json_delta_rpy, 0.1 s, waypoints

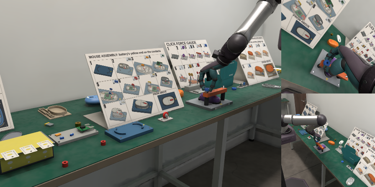R 456 72 896, 0 0 -100, 100 0 0, 18, tips 16 30 124, 23 62 125, 6 63 125, -10 43 55, -22 42 51. Base. Camera -227 1056 1187, 73 -63 -27, -65 -76 1

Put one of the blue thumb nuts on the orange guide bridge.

{"arm": {"position": {"x": 0.0, "y": 0.1, "z": -1.8}, "grip": 0.04, "thumb": {"thumb_x": 1.6, "thumb_y": 19.3, "thumb_z": -6.5}, "index": {"index_x": -1.4, "index_y": -8.8, "index_z": -2.8}, "middle": {"middle_x": -0.4, "middle_y": -9.9, "middle_z": -3.8}, "ring": {"ring_x": -0.1, "ring_y": 0.3, "ring_z": -0.2}, "little": {"little_x": 0.4, "little_y": 0.0, "little_z": 0.0}}, "base": {"forward": -0.3, "left": -0.9, "turn_left": 0.0}}
